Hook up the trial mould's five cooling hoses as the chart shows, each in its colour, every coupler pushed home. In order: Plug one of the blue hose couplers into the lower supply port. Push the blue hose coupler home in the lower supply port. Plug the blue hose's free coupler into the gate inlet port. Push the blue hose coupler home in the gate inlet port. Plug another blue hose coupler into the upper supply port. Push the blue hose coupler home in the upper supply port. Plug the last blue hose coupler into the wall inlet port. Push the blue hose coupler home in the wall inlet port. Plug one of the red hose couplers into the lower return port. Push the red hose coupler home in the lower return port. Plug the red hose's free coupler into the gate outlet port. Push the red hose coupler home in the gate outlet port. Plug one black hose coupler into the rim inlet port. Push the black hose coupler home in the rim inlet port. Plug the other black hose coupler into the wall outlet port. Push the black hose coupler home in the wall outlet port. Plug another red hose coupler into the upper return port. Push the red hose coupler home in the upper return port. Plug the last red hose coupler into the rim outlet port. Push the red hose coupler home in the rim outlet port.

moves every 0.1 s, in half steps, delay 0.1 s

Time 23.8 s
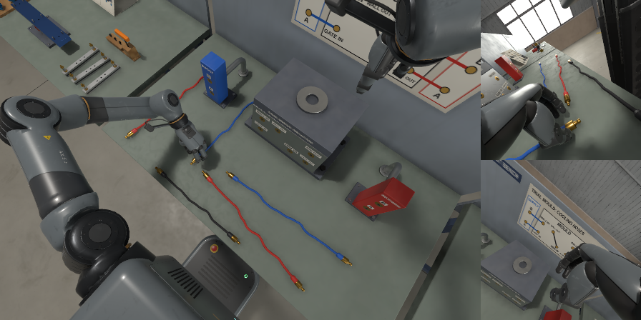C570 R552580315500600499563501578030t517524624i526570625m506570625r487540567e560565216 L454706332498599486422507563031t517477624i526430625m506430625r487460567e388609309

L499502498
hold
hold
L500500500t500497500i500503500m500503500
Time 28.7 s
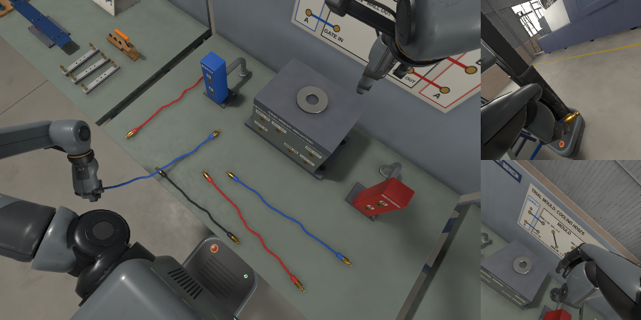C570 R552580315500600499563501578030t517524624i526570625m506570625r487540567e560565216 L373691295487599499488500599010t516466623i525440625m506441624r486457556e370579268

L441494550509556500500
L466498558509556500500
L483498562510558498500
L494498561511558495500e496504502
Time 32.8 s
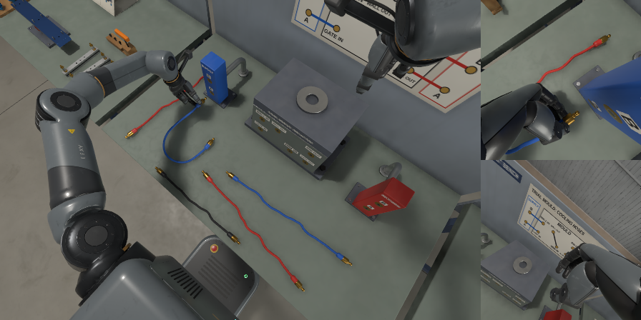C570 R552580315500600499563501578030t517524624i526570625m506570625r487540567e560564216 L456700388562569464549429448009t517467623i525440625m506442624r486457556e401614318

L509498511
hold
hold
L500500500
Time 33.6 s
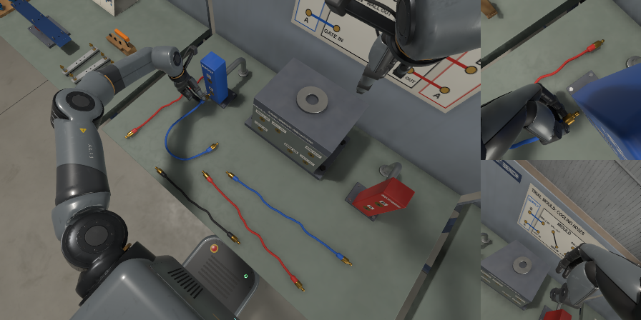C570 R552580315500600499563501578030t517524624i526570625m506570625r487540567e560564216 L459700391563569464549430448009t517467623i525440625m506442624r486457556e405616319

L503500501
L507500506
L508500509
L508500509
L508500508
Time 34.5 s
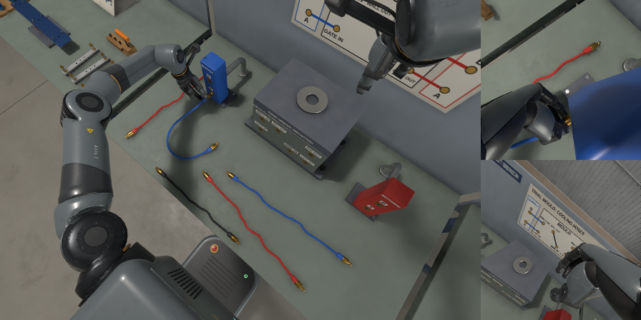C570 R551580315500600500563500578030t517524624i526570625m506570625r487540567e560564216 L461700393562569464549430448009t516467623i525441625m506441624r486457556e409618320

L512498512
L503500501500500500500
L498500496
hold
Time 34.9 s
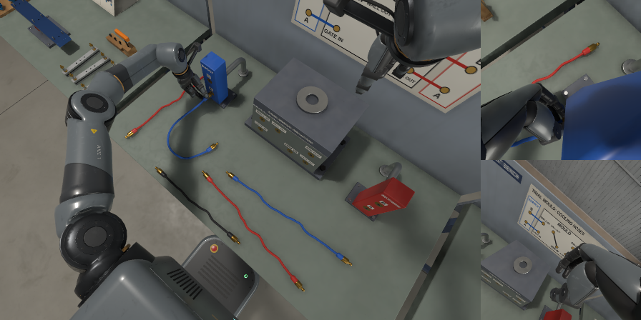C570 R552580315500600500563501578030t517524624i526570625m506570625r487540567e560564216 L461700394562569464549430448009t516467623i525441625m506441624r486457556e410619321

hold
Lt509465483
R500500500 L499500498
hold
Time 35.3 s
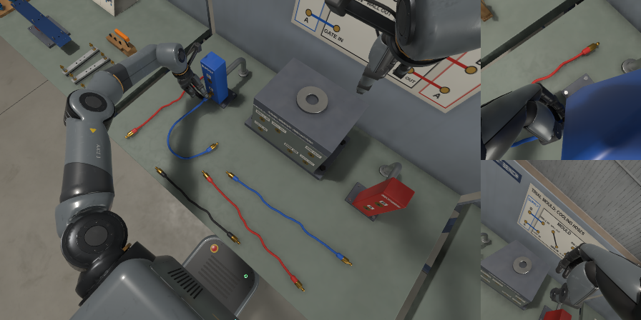C570 R552580315500600499563501578030t517524624i526570625m506570625r487540567e560564216 L462700394562570464549430448009t516467623i525441625m506441624r486457556e410619321

R500500500 L501500502t507466484i498521490m500512494
R498500501 L504500505
L508498508t508464483i498522490m500513494
L509498511
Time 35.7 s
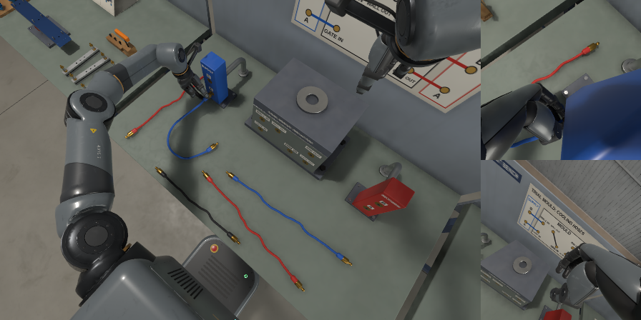C570 R551580315500600500563501578030t517524624i526570625m506570625r487540567e560564216 L462700394562570464549430448010t516467623i525441625m506441624r486457556e411619321

R503500501 L513500514
L515500515
L501502502500500500500 B500500500
R503504507 L502500499
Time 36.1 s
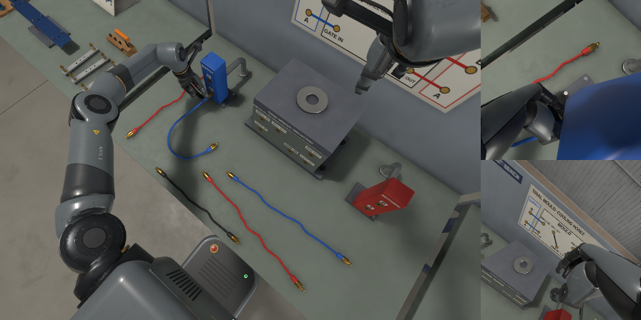C570 R551579314500600500563500578030t517524624i526570625m506570625r487540567e560564217 L462700395562570463549430449009t515467623i525442625m506442624r486457556e413621321

hold
L502500504502498499500
hold
L503500503t510463482
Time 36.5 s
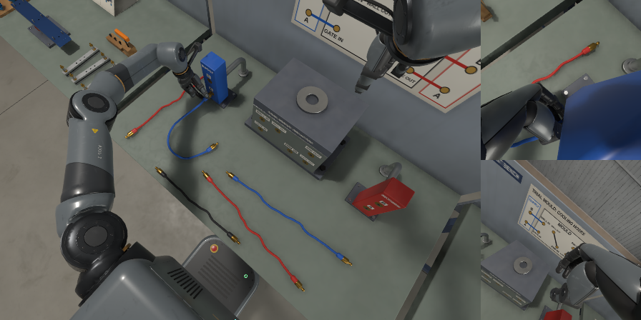C570 R551580315500600500563501578030t517524624i526570625m506570625r487540567e560564217 L462700394562570463549430449009t516467623i525441625m506442624r486457556e411619321

L503500503500500500500
L501502502
hold
hold
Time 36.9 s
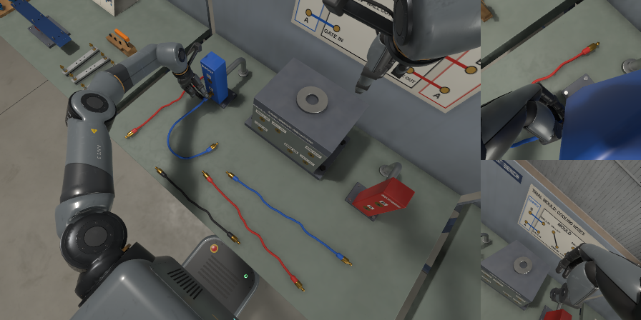C570 R551580315500600500563500578030t517524624i526570625m506570625r487540567e560564216 L461700394562570464549430448009t516467623i525441625m506442624r486457556e411619321

hold
Lt508467485i498520491m500511494
Lt504484495i499509497m500505498
Lt500501500i500499500m500499500
hold
Lt500501500i500498500m500498500
Lt501501500i500498500m500498500
Lt501502499i500496500m500496500
Lt501503499
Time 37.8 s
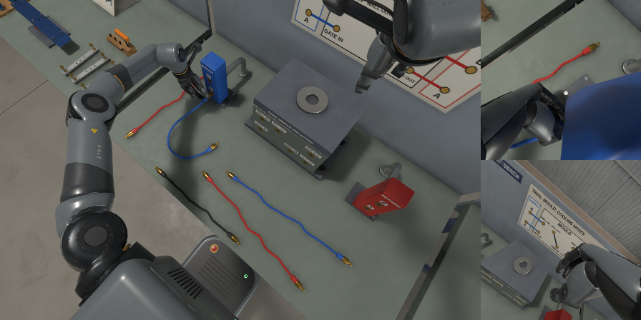C570 R551580315500600499563501578030t517524624i526570625m506570625r487540567e560564217 L461700395562570464549430448015t515471624i525439625m506440624r486457556e411619321

hold
hold
Lt500499500i500499500m500499500r500501504
L498498494t500498501r500503506
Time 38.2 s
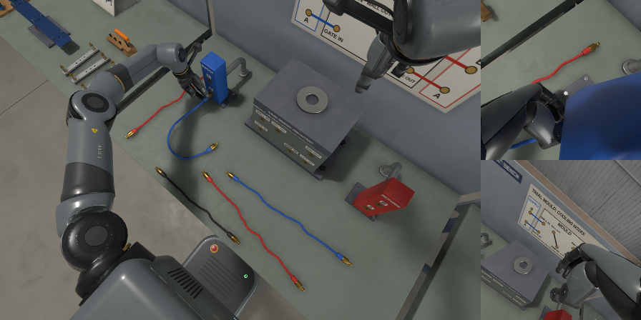C570 R551580315500600499563501578030t517524624i526570625m506570625r487540567e560564217 L462700395562570464549430448021t516474623i525436625m506437624r486457556e411620321

L495498489r500503507
L488498477499494503500m500499501r500501506
L479500461493488505500r500500505
L481500467492490506500
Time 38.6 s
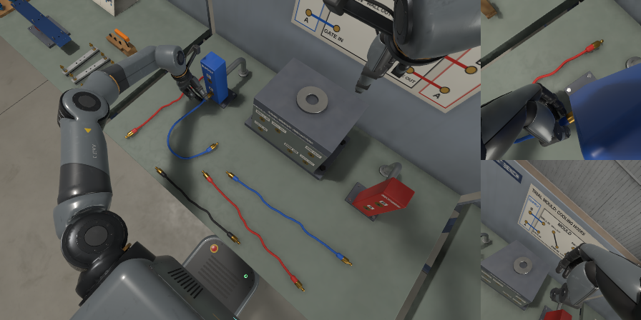C570 R551580315500600499563501578030t517524624i526570625m506570625r487540567e560564217 L460700391562570465551430451020t516472624i525435625m506435624r487460564e408617320

hold
hold
hold
hold
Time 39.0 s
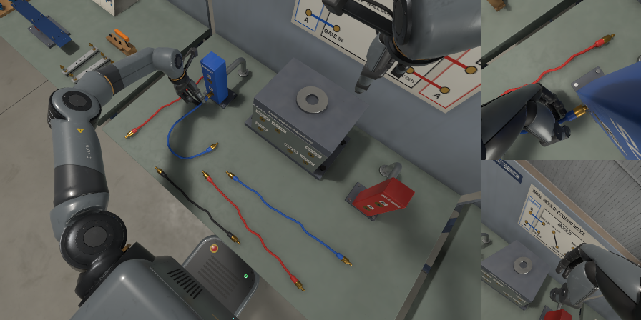C570 R551580315500600499563501578030t517524624i526570625m506570625r487540567e559564217 L458700388562570465554429454020t516472624i525435625m506435625r487460567e405615319

hold
Lt500495500i500504500m500505500
Lt500494500i499505500m500506500
Lt500494500i499506500m500506500
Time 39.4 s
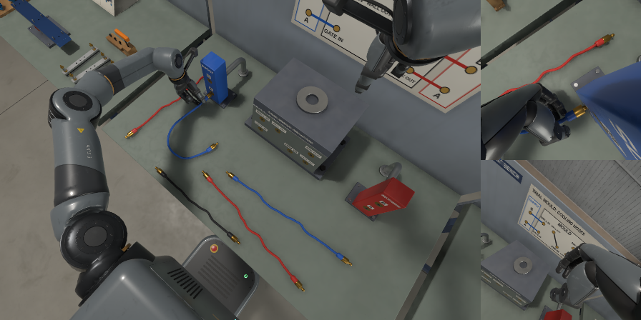C570 R551580315500600499563501578030t517524624i526570625m506570625r487540567e560564217 L458700388562570465554429454017t516470624i525437625m506437625r487460567e405615319

L500500500t500495500i499506500m500506500
Lt500495500i499506500m500506500
Lt500494500i500501500m500506500
Lt500493499m500507499
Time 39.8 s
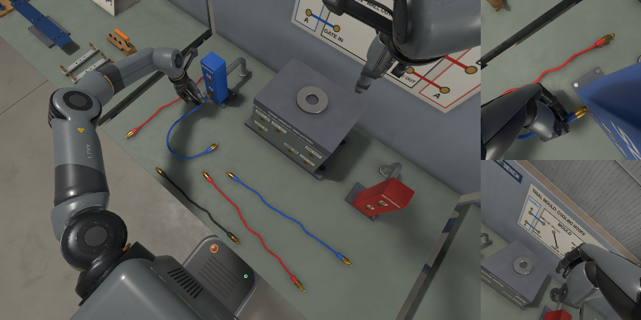C570 R551580315500600499563501578030t517524624i526570625m506570625r487540567e560564217 L458700388562570465554429454007t516466624i524442626m506443626r487460567e405615319

Lt500497499m500508498
Lt500494499i500504499m500505498
Lt502483494i499509497m500509495r500500498
Lt503476492i499512496m500511494r500500497
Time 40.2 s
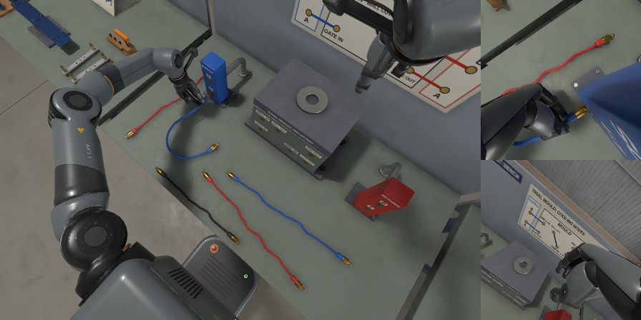C570 R551580315500600499563501578030t517524624i526570625m506570625r487540567e560564217 L458700388562570465554429454005t516465625i524442625m506445626r487460567e405615319

hold
Lr500500497
L505498507t503477492i499511496m500512494r500500497
L509496511t503477491i499512496
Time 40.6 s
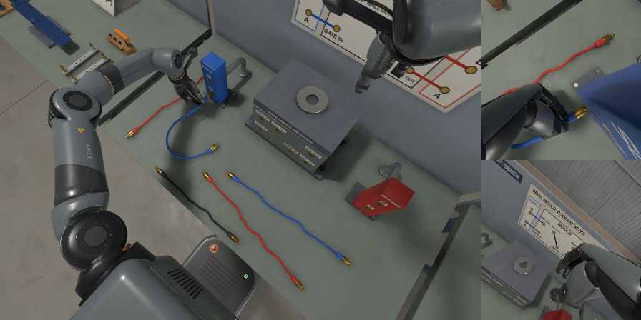C570 R551580315500600499563501578030t517524624i526570625m506570625r487540567e560564217 L458700388562570465554429454003t516463625i524443625m506445626r487460563e405615319

L513494514t503474490i499513495m500514493r500500497
L518494516t504470487i499516494m500516491
R505502502 L523496518t505467484i499518493m500518490r500499497
L526494519t505463482i498519492m500519489
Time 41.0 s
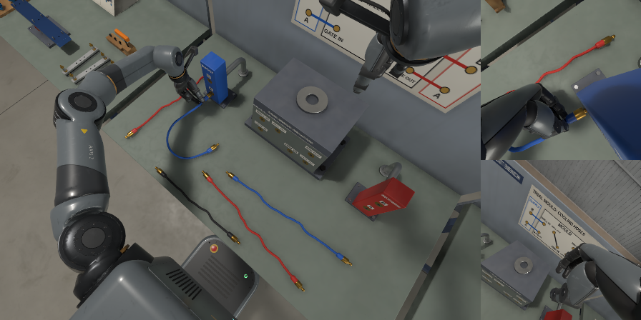C570 R550579315500600500562500578030t517524624i526570625m506570625r487540567e559564217 L458700390561571464555430455002t516463624i524443625m506446626r487460560e407616320

R508504503 L526492519t506460479i498521491m500520488r500499498
R511504504 L526492519t507459478i498522490m500521487r500499499
L528492519r500499499
L528492519505500496500r500499499
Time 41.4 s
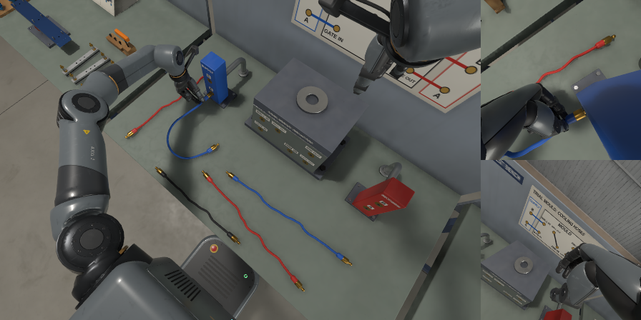C570 R550579314500600500562500578030t517524624i526570625m506570625r487540567e560565217 L458700390561571464555430455001t516462624i524443625m506446626r487458557e409617320

Lr500499499
hold
L520494515
R505504507 L516496511
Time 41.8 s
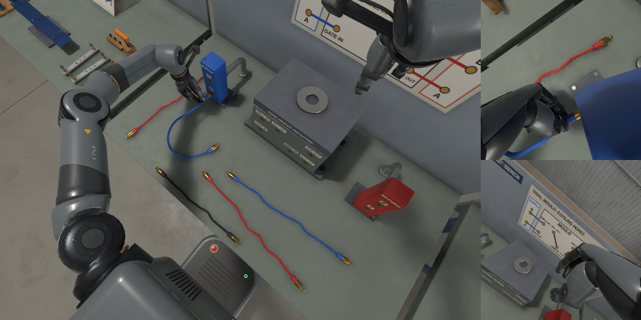C570 R551579314500600500563500578030t517524624i526570625m506570625r487540567e560565216 L459700390561571464555430455001t516462624i524443625m506446626r486457556e409617320

L507498501
L500500496
R504502505 L497500493
R501500502 L497498493
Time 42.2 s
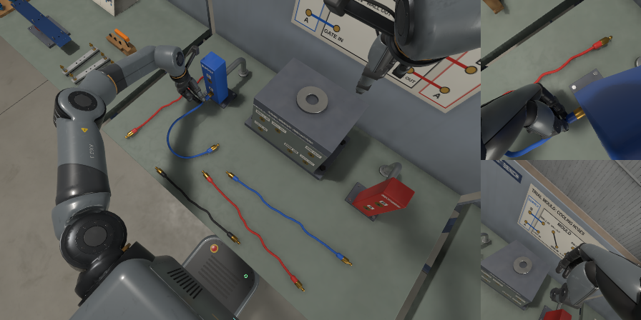C570 R552580315500600499563501578030t517524624i526570625m506570625r487540567e560565216 L459700390562570465554430454001t516462624i524443625m506446626r486457556e407616320

R497500499 L495498493500500500500
R496500500
L496500495
L494500496
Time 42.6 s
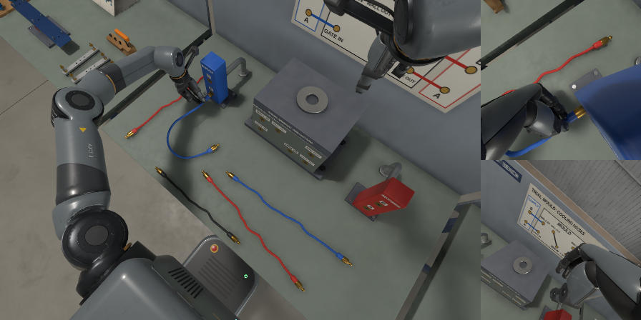C570 R551580316500600499563501578030t517524624i526570625m506570625r487540567e560565216 L459700389562570465554430454001t516462624i524443625m506446626r486457556e406615319

R498498496 L495500498t506463481i498520491m500518489r500500501
L497500499t503480491i499508496m500506494r500501504
L499500498t501504498i501494499m500490498r500501505
L499500498t501514499i501488499m500484499r500503507
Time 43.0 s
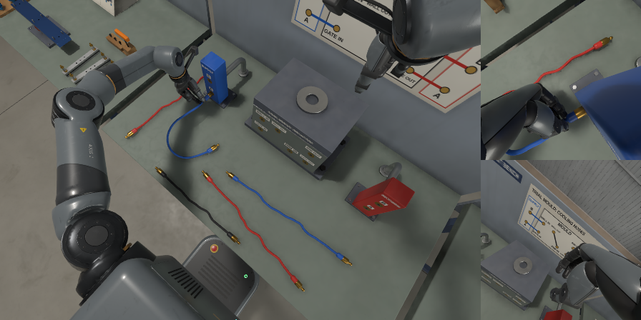C570 R551580316500600499563501578030t517524624i526570625m506570625r487540567e559564217 L458700390562570465554430454003t516462624i524442625m506444625r487458559e406616319

R501498497 L494496501t500517500i501487500m500485500r500502507
L488488503r500501505
R502500499 L479472502t500505500i500497500m500497500
L465450495m500501500
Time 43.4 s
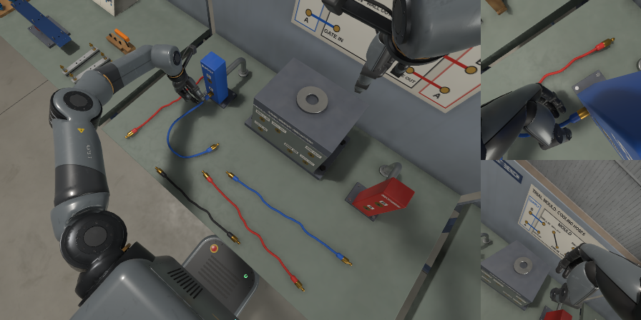C570 R551580316500600499563501578030t517524624i526570625m506570625r487540567e559564217 L456698390562570465554430454033t517478624i526429625m506428625r487460566e405615319

R501500497 L465436476507504506500t500499500
L479436442517510519500
R500498496 L501456412524512531500
L525488396532516538500
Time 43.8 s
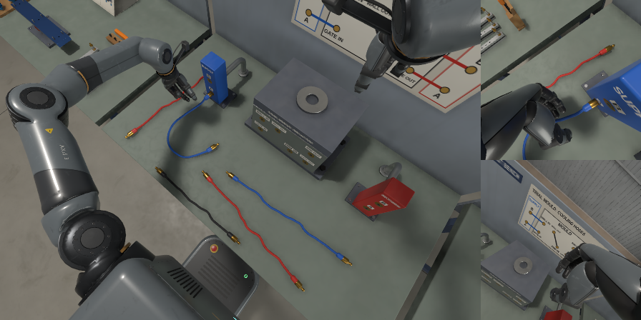C570 R551580316500600499563501578030t517524624i526570625m506570625r487540567e560565217 L450686382553579469558439446031t517477623i526429625m506430625r487460566e395605313

L543516388537518541500
L551530391539518540500
L550536393540518537500e538492523
R497500503 L546544395542518536500e563504540
